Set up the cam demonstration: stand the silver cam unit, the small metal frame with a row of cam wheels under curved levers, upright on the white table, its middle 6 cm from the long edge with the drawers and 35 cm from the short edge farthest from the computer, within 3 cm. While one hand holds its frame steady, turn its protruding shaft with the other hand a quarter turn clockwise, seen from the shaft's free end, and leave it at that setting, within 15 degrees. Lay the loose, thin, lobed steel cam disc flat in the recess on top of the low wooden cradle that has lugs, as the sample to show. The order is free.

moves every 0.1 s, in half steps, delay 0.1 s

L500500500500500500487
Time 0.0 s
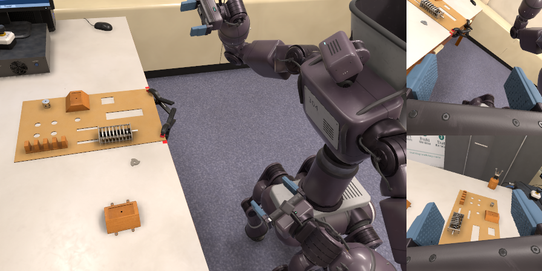C544 R490617518408508463463457582094e549682587 L549667381450510586578463550094e649700324

R499500498501500497500 L498502501503498501500
R497502495503498494500 L497502502506496499475
R492506491505498485500 L493506504513494499500
R488508484506496478500 L490508506521490499463
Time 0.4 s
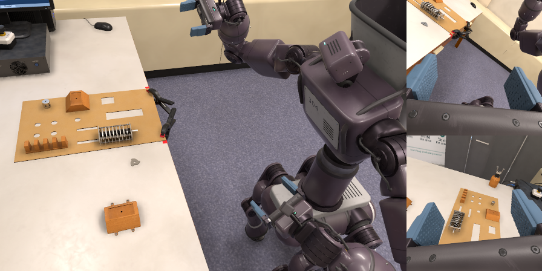C544 R489618517408513462460457581094e548679588 L548668381448506585577460550083e649702326

R484510477509494472500 L484512509527488498500
R483512475510492466500 L483512510531484498475
R483514475511492463500 L483514510533484497500
R483512475511492463500 L483514510533484497488
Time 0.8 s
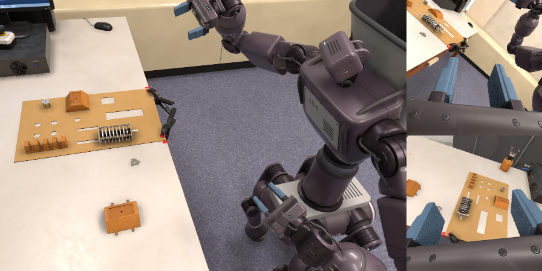C544 R485620512416536460447463576094e543665589 L545671384439490579571448548044e651711334

R483512475512494465500 L482514508533484497500
R483512475512494465500 L482516508533482497500
R485512474512492465500 L482516508533482497500
R485512474510492466500 L480518509533482497500
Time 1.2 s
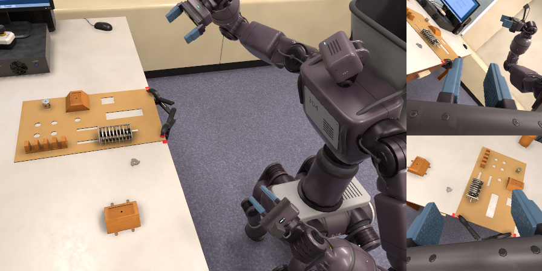C544 R482623507430560460435472571094e539649589 L541674385430474566564436542032e653720345

R481518476512494465500 L478524513531482493500
R477526476512496465500 L476528519530482492497
R471534475514498464500 L474532520531480489500
R468544473516500465500 L471536522530480487497
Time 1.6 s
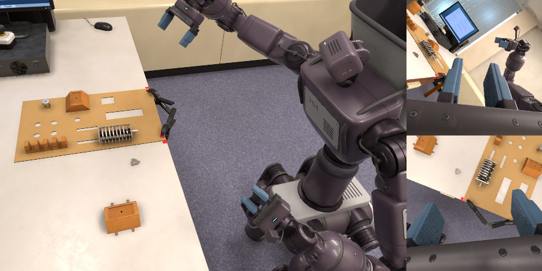C544 R477628502450579465428484567094e531641583 L536680389420465549554424534032e654726355

R465548472517502467500 L469538523527480486500
R463550473516504468500 L469540523526480485500
R461556477515504470500e460500452 L470544527523478484500
R459562478514506473500e465500456 L467550531519476482500
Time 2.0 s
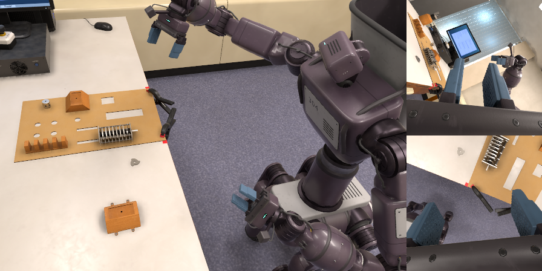C544 R469639497470592476427494568094e521642572 L530688394410466529541413526029e650725353

R454572481513512478500e468514458 L464558537516474479500
R448584482510516482500 L459568540509472476500
R445592486508518486500 L457570546505472476500
R446594488508518490500 L459568549501472478500
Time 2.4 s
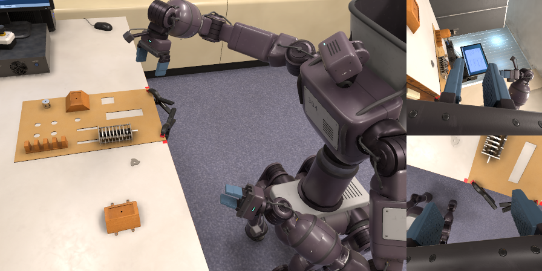C544 R459656494482597486433498574094e515647563 L522701403402479508522406525029e638727352

R446598488506520494500 L461568548495472480500
R446598490503522498500 L461566548489472481500
R446600495499524503500 L463564547484474484500
R448600498495526508500 L465562546481474483500e460520577
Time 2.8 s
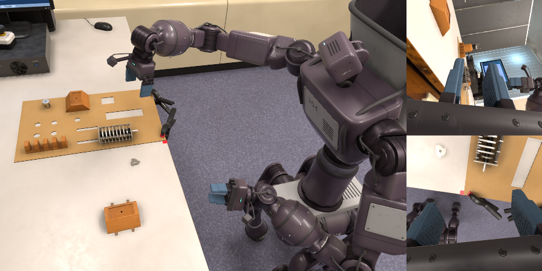C544 R447676492483598491445498584094e512655557 L514715413401492489504406535029e629734369

R449602500493528511500 L468560544479474484500e459516573
R449602500492528514500 L470552543481478488500
R449604500493526511500 L478544534487482489500
R449598500493526511500 L483528522490488492500
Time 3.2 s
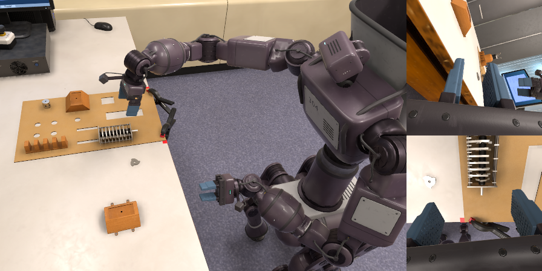C544 R436697492474596491463498593094e512665553 L508726422404499474489412546029e622737383

R455592499493522511500 L493516511495494496500
R462580499494516510500
R473562497497508506500
R483540498 L500500500
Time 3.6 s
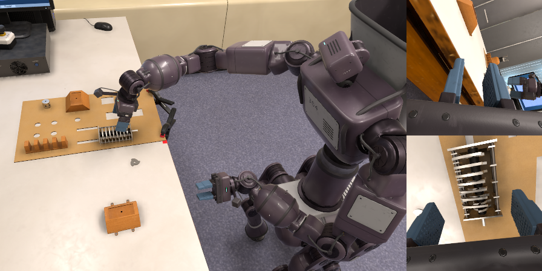C544 R428714491468594491474500597094e512673548 L507729423404500471486413548029e621737386

R492520498499502503500
hold
hold
hold
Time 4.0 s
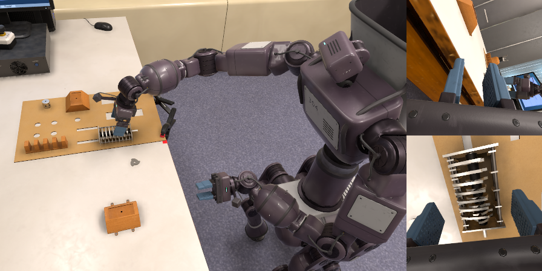C544 R427717491466594491475500597094e512674547 L507728423404500471486413548029e621737386

R497506502500498500500
R495516503
R489530502500496500500
R486542499
R485546497
